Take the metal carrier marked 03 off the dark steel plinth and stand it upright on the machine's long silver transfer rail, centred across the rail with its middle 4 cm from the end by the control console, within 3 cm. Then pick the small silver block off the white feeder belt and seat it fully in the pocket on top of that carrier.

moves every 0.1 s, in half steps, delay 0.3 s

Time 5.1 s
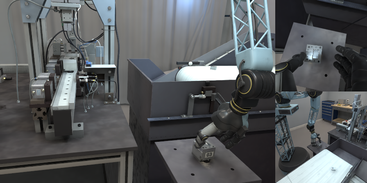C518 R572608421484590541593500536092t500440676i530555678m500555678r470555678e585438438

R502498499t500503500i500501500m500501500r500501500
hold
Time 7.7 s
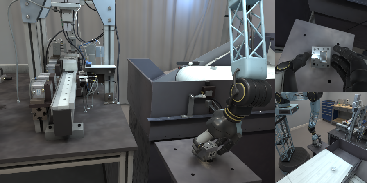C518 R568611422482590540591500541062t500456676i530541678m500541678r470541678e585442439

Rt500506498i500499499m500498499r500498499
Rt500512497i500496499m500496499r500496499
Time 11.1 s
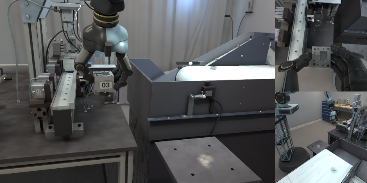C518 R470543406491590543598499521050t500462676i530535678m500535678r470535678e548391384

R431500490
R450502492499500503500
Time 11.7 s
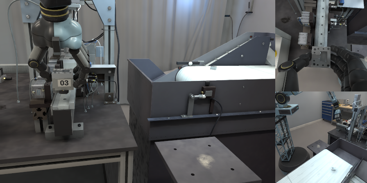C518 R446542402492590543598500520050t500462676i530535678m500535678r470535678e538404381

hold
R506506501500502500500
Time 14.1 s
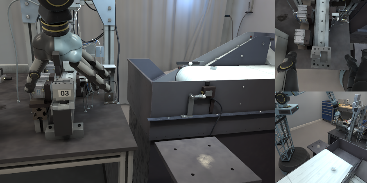C518 R447548403492590543598500519152t500410677i530625657m500587678r470624657e537407381

R523422521500502500500t500510500m500490500e539444512
R546434541500504500500t500508500m500490500e549442520
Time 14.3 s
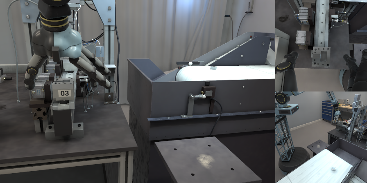C518 R448542403492590543598500519141t500416676i530625657m500580678r470624657e539403381

R571458564500506500500t500507500m500490500
R583480575499508498500t500506500m500489500
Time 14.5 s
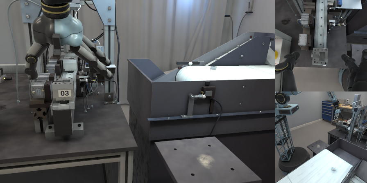C518 R449536404491590543598500519131t500421676i530625657m500575678r470624657e542398382

R585492578499510498500t500507500m500489500
R585498578499512498500t500508500m500489500
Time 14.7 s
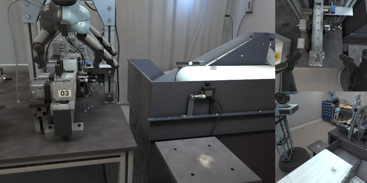C518 R456531410492590543599501517120t500425676i530625657m500569678r470624657e548392385

R587498577500514500500t500508500m500489500
R587498577500514500500t500509500m500489500e546478534
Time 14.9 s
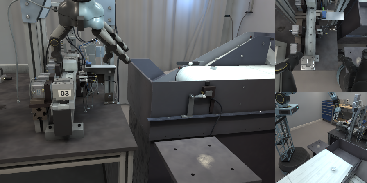C518 R467530420494590543599500513107t500430676i530625657m500560678r470624657e553388388

R587496577499514498500t500509500m500489500e546480534
R585496578499516498500t500509500m500489500e545484532
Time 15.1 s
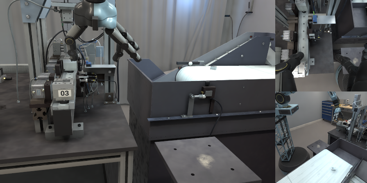C518 R476530428496590544600501508096t500434676i530625657m500553678r470624657e558385391

R585496578502516499500t500509500m500489500e545484528
R587498577502518499500t500509500m500495500
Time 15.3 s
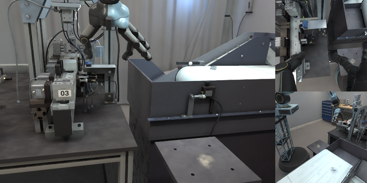C518 R482530434498590543600500504087t500438676i530625657m500548678r470624657e563383395

R588500579500518500500t500509500m500495500
R585498578500518500500t500509500
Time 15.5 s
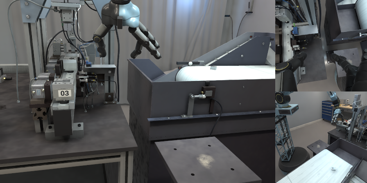C518 R491529442500590544600500498075t500443676i530625657m500542678r470624657e567381398

R587500577499518498500t500510500
R584500577499518498500t500502500
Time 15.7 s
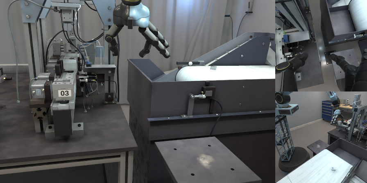C518 R502530452503590543600501491066t500449676i530625657m500538678r470624657e572380401

R585500578500518500500t500503499i500498502m500493499r500498501
R585500578502518499500i500499500m500499500r500500499
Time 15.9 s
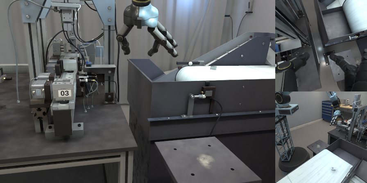C518 R509529458506590543599500486061t500453676i530625657m500537678r470624657e576379403

R587502577500520500500t500505500i500500499m500501500r500501499e542504532
R585504575500520500500t500505500i500501499e545508535
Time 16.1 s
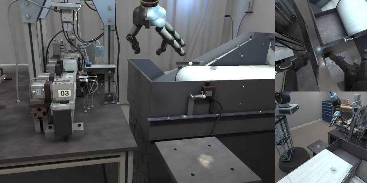C518 R519529468509590542598500478055t500455676i530624658m500534678r470623658e580379406

R588504579500520500500t500501500m500500499
R587504577502518499500t500504499i500499502m500492498r500497503
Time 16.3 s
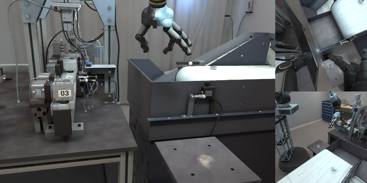C518 R526530474512590542596500473055t500457676i530623658m500535678r470624657e584379409

R585504578502518499500t500502500i500500501m500501500r500500501
R585506578500518500500
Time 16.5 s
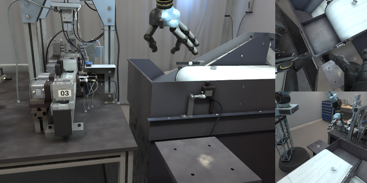C518 R537530484515590541594500465053t500459676i530625657m500535677r470625657e589380413

R585504578500518500500
R587506577500518500500i500501499
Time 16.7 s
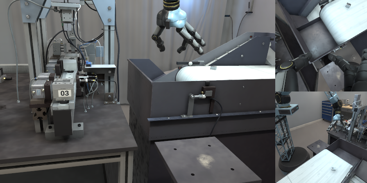C518 R545531491518590540591500459049t500461676i530625657m500533677r470625657e592381416

R587508577500516500500r500501499
R585510578500516500500
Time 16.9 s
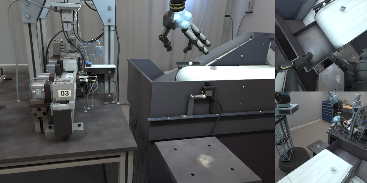C518 R552531498520590539589500454052t500461676i530623658m500536678r470624658e596383419

R585508578502516499500e546530537
R584510577502514499500r500502498e547532536
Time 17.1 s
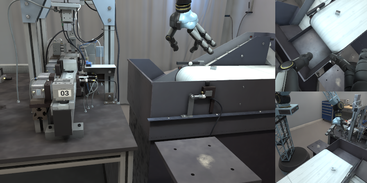C518 R561532505522590537586500449052t500461676i530623658m500536678r470623658e601385423

R587510577500514500500e545532532
R587514577501512502500e541536533
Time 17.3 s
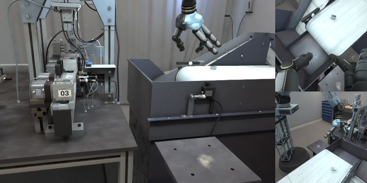C518 R570533514524590536583500444052t500461676i530623658m500536678r470623658e605388426

R584518577503512501500e541540533
R583526575502510499500
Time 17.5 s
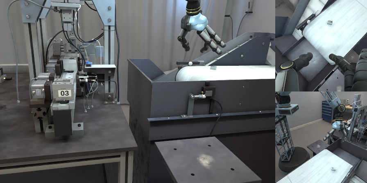C518 R578534521526590534580499440052t500461676i530623658m500536678r470623659e610392430

R582532573500508500500
R581540572500506500500
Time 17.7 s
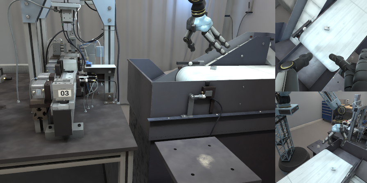C518 R587536529528590534578500437052t500461676i530623658m500536678r470623659e614396434

R573544564503504501500e546562534
R561546556e561568534
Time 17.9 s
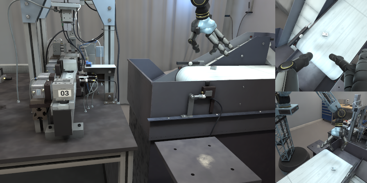C518 R597540539529590532575499434052t500461676i530623658m500536678r470623659e619402438

R547542543e566564528
R537536531e558556522
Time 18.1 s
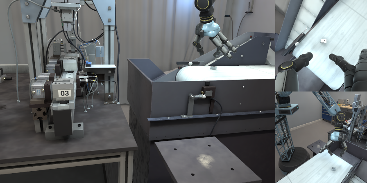C518 R603544544529590532574499433052t500461676i530623658m500536678r470623659e623408441

R522522519e538536514
hold
